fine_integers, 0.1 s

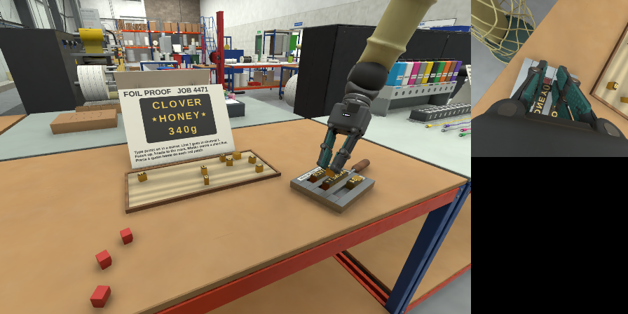R 476 -384 957, -8 55 -83, 99 11 -2, 20. Base. Camera 225 105 1210, 72 -55 -43, -61 -80 0
47602,-38376,95656,-17663,-19580,-5139,2032,0,0,0

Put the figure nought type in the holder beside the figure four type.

45486,-40348,95415,-18220,-19399,-5296,1462,0,0,-1
